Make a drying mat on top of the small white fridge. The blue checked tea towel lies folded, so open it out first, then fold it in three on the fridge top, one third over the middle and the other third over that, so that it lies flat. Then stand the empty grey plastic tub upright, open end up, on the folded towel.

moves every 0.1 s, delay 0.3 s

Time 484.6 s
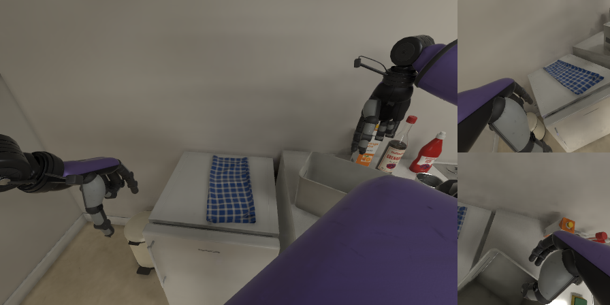C535 R627607417470582451543558569070t526534718i541630719m511631719r483570615l462569604e688558320 L414631361518598499493501400096t526502718i526335720m511424630r483429615l463432604e322565231 E462534

R499503498500501500500e495492514 Le502506503
R498506497t500501500
R496510494500501500500
R495513495t500503500i500499500m500499500
R495516495500501501500t500506499i500497499m500497499r500500497l500500498
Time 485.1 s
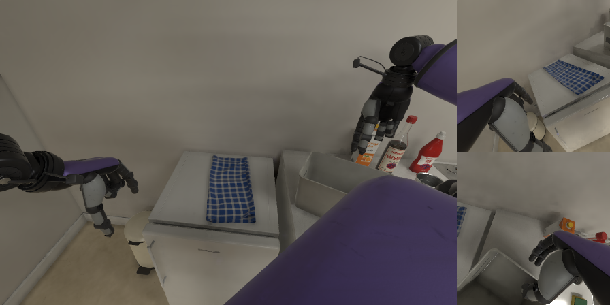C535 R626608417470582451544557569070t526533718i541630719m511630719r483570615l463568604e688557319 L414630361518598499493500400096t526502718i526335720m511424630r483429615l463432604e322565231 E462534

R496518496500501501500t500502500i500499500m500499500r500500501l500499500
R498519497t500499500r500500501l500500501
R500519498501501500500t500500501
R501519499t500499500i500499500m500499500
R501519499t500502500
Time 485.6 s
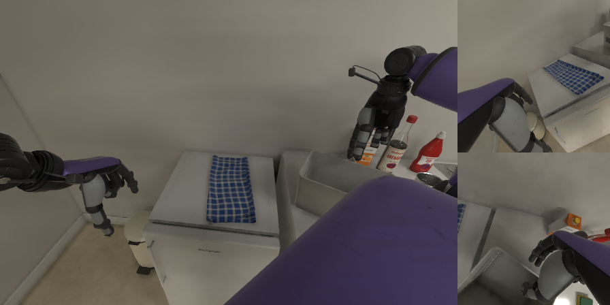C535 R623617415469581451545558568064t526538717i541628719m511628719r483570615l463568604e689556317 L414630361518598499493500400096t526502718i526335720m511424630r483429615l463432604e322565231 E462534

R501519499t500499500e496502512
R501518499
R501516499t500499500
R501512499i500499500
R501509498
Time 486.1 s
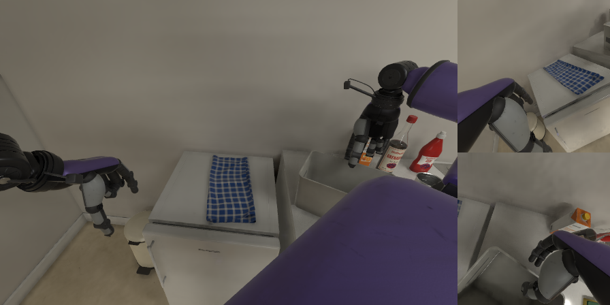C535 R623626415469581451545558568064t526537718i541628719m511628719r483570616l463568604e690556315 L414630361518598499493501400096t526502718i526335720m511424630r483429615l463432604e322565231 E462534

R501505498
R501502499
hold
hold
hold
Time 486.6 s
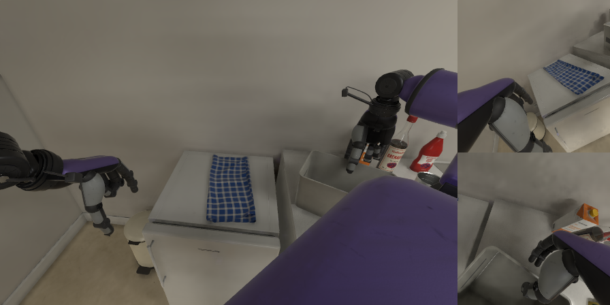C535 R623632414468582451545558568064t526537718i541627719m511627719r483570616l463568604e690556314 L414629361518598499493500400096t526502718i526335720m511424630r483429615l463432604e322564231 E462534

hold
Rt500501500
Rt500509499i500497500m500496499r500500498l501500498
Rt500503500m500497500r500500501l501500500
Rt500507499i500497500m500497500r500500499l500500499
Rt501516497i499492499m500492498r500501495l500501496
Rt500502500i500499500m500499500r499500500l501500500
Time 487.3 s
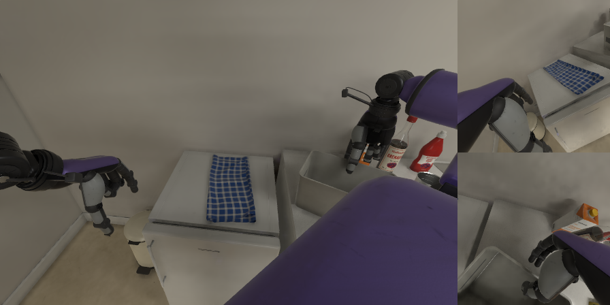C535 R623633415469582452545557568057t526541717i541625719m511625719r483570615l463568603e690556314 L414630361518598499493500400096t526502718i526335720m511424630r483429615l463432604e322564232 E462534

Rt500505499i500496499m500496499r500500498l501500499
Rt499495501i501501500m500501501r500500503l500499503
Rt500505500i500496500m500497500r500501499l500500499
Rt500498501i500499501m500498501r500500503l500500502
Rt500498501i500498501m500497501
Rt500504500i500498500m500498500r500500501l501500500
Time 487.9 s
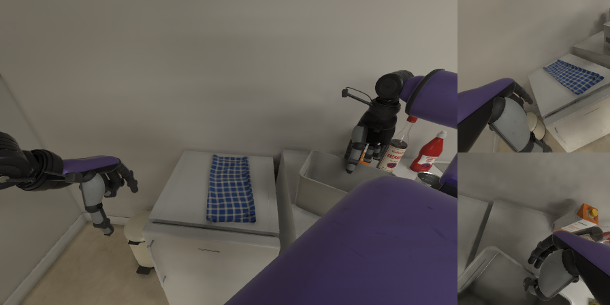C535 R623633415469582452545557568043t527550716i541619718m511619718r483570613l463568602e690556314 L414630361518598499493500400096t526502718i526335720m511424630r483429615l463432604e322564232 E462534

Rt501516497i499493498m500494498r500500495l501501496
Rt500498500i500499500m500499500r500500501l500500501
Rt499494501m500502501r500500502l500500502
Rt500498501i500500501m500500501r500500501l500500501
Rt501512498i499495499m500495499r500500495l501501496
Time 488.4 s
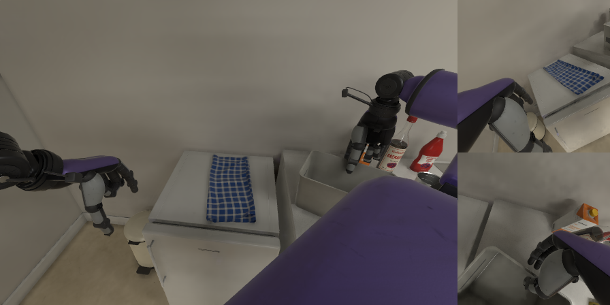C535 R623633415469582452545557568032t527556716i541614719m511615718r483571614l463569602e690556314 L414630361518598499493500400096t526502718i526335720m511424630r483429615l463432604e322564232 E462534

Rt500499501i500498500m500497500r500500501l501500501
Rt500501500i500498500m500498500r500500501l501500501
Rt499492502i501501501m500501501r500500503l500499503
Rt500498500l500500501
Rt500505499i500498499m500497499r500500499l500500499
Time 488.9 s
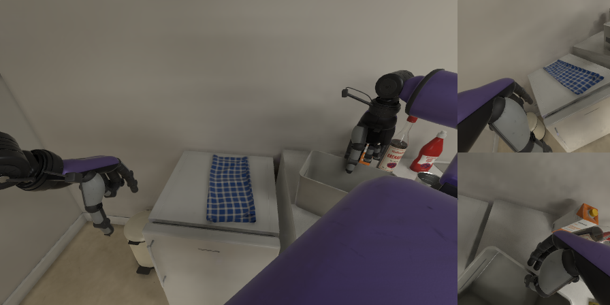C535 R623632415469582452545557568030t527556717i541612719m511612719r483570614l463569603e690556314 L414630361518598499493500400096t526502718i526335720m511424630r483429615l463432604e322564232 E462534

Rt500502500i500497500m500497500r499500500l501500500
Rt500505499i500496499m500497499r500500499l500500499
Rt501512497i499493498m500495498r500501495l501501496
Rt500501500i500499500m500499500r500501500l501500500
R501499499t500504499i500498500m500497500r500500498l500500499
Rt501512496i499494498m499493498r500501496l500501496
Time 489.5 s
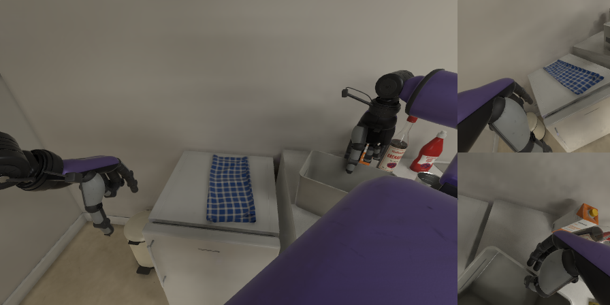C535 R623633415469582452545557568025t527558717i541608719m511609718r483570614l463569603e690556314 L414630361518598499493500400096t526502718i526335720m511424630r483429615l463432604e322564232 E462534

Rt502524492i498488496m499488495r500500495l501501496
Rt502519494r500501495l501501496
Rt501510497i499494499m500492497r500501495l501501496
Rt501507498i499494499r500501495l501501496
Rt501510497i499492498m500493498r499501495l500501496
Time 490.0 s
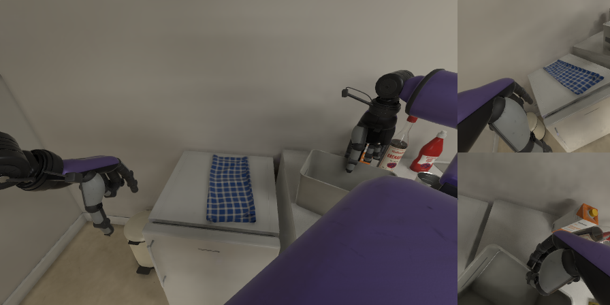C535 R624632415469582452545557568004t527572713i540602717m510603717r483571609l463570598e690556314 L414630361518598499493500400096t526502718i526335720m511424630r483429615l463432604e322564232 E462534

Rt501514495i499491497m499492497r499501495l500501496
Rt501517494i499490497m499490497l500501496
Ri499490497r500502497l500501497
Rt502517494i499490497
Rt502518494i498489497m500490496r499503498
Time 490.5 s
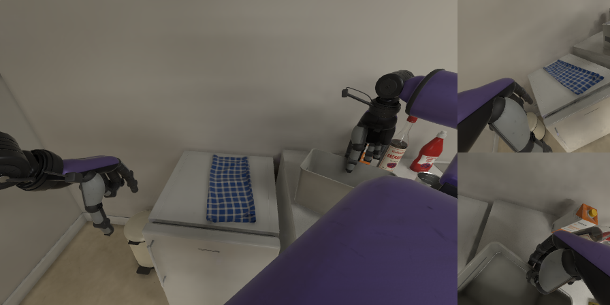C535 R623633415469582452545557569003t527572713i540600717m510601716r482572600l462572591e690556314 L414630361518598499493500400096t526502718i526335720m511424630r483429615l463432604e322564231 E462534

hold
Rt501519493i498488496m500489495
hold
hold
hold
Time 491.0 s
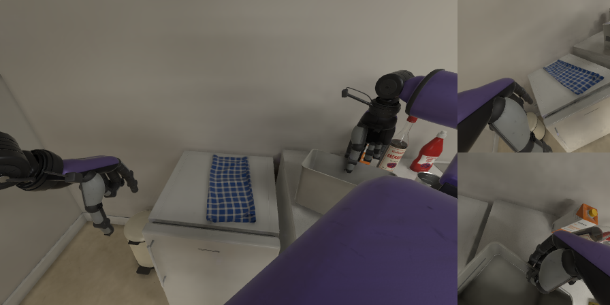C535 R623633415469582452545557569001t527572714i540599718m511600717r482575598l461573589e690556314 L414629361518598499493500400096t526502718i526335720m511424630r483429615l463432604e322564232 E462534

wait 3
R500496499
R500494499
R500491499500500500500
R500489499
R501487499500500500500
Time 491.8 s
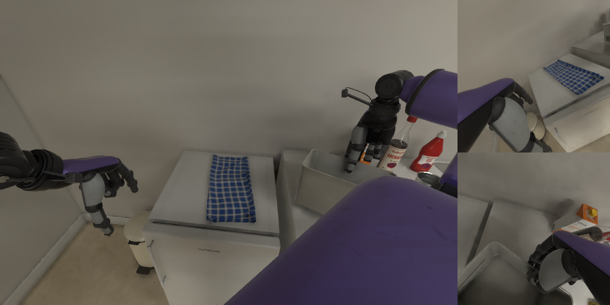C535 R623632415469582452546557569001t527572714i541599718m511599717r482575598l461573589e690555314 L414630361518598499493500400096t526502718i526335720m511424630r483429615l463432604e322564231 E462534

R501486499500500500500
R500486499501500500500
R499486499e495502517
R499487498
R500489499500500501500
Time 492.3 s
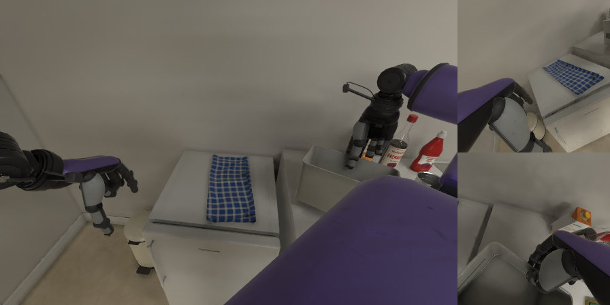C535 R623626415470584454547555570001t527572714i541599718m511599717r482575598l461573589e690555313 L414630361518598499493500400096t526502718i526335720m511424630r483429615l463432604e322564231 E462534

R500493499
R500494499
R500496499499500500500
hold
hold
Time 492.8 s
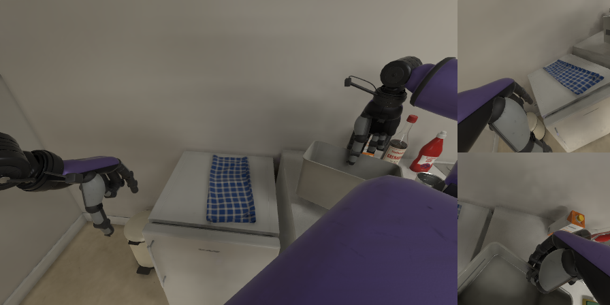C535 R622622415470585456547553571001t527572714i541599718m511599717r482575598l461573589e690556313 L414630361518598499493500400096t526502718i526335720m511424630r483429615l463432604e322565232 E462534

hold
hold
R501499499499500501500
hold
hold
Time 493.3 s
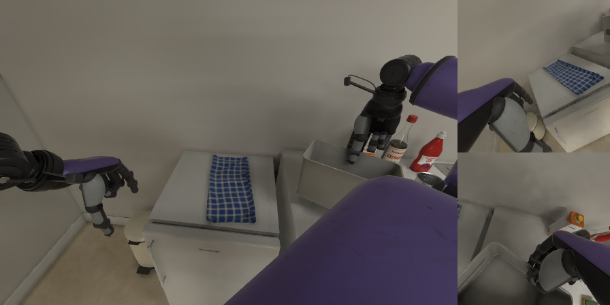C535 R622621415471585456547553570001t527572714i541599718m511599717r482575598l461573589e690556314 L414630361518598499493500400096t526502718i526335720m511424630r483429615l463432604e322565231 E462534

R498497499500501500500
R493495498501503499500
R488493498502504498500
R484492499503506497500
R480493501503508498500
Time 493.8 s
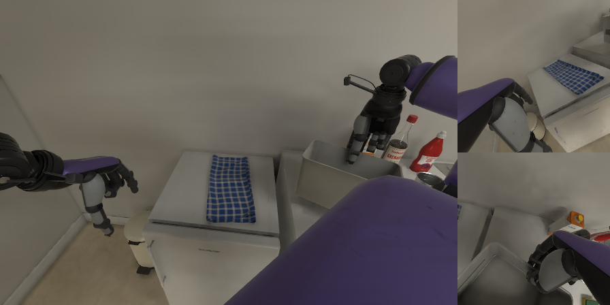C535 R621621415470585457549552570001t527572714i541599718m511599717r482575598l461573589e690556314 L414630361518598499493500400096t526502718i526335720m511424630r483429615l463432604e322565231 E462534

R477495502501509499500
R475496503500509499500e486499539
R474496505499509500500
R472496507499509500500
R472497508499509500500
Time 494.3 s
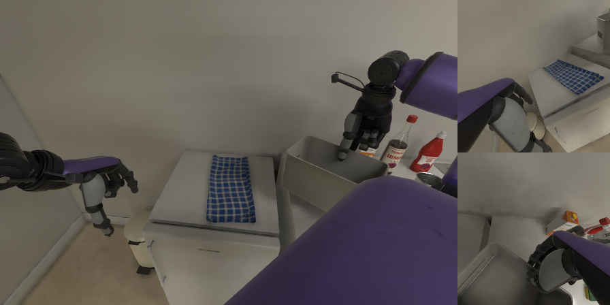C535 R611619416469589467561546565001t527572714i541599718m511599717r482575598l461573589e689555317 L414630361518598499493500400096t526502718i526335720m511424630r483429615l463432604e322565232 E462534

R471498510499509500500
R471498511499510501500
R471498511499510501500
R472499511500509501500t502520493i498488496m499489496
R472499509500509500500
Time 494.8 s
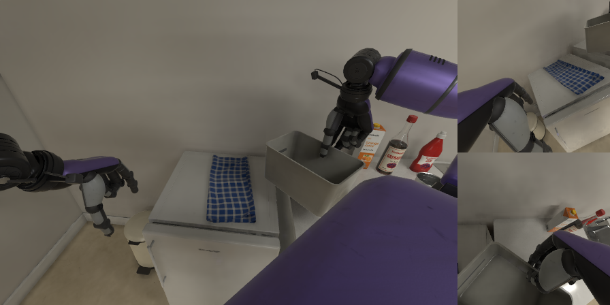C535 R594618422465590475574544551001t527572714i541599718m511599717r482575598l461573589e682554335 L414630361518598499493500400096t526502718i526335720m511424630r483429615l463432604e322565231 E462534

R471498507500508501500
R470498506500508502500t502521492i498487495m499488495
R471498506499508502500
R471498506499508501500
R470499506499508501500
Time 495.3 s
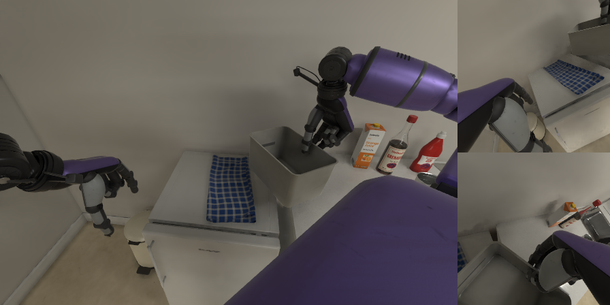C535 R577618428461590482583543537000t527572715i541598718m511598718r482575598l461573589e673553350 L414630361518598499493500400096t526502718i526335720m511424630r483429615l463432604e322565231 E462534

R468501506500508501500
R468502505500508501500
R467503504500507502500
R467504504500507502500e465499533
R469504504500507502500
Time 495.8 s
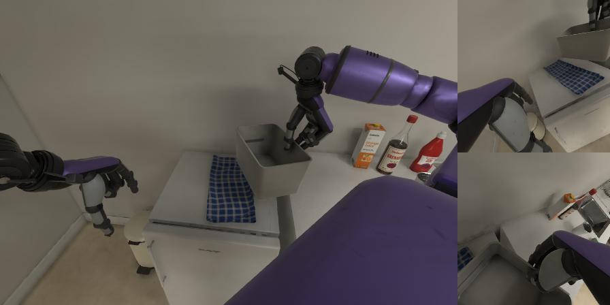C535 R562619432459591488587542524000t527572715i541598718m511598718r482575598l461573589e663553361 L414630361518598499493500400096t526502718i526335720m511424630r483429615l463432604e322565231 E462534

R471504504500507502500
R473506503500506502500
R475507504500506502500
R476507503500505502500e470500523
R478508502501505502500
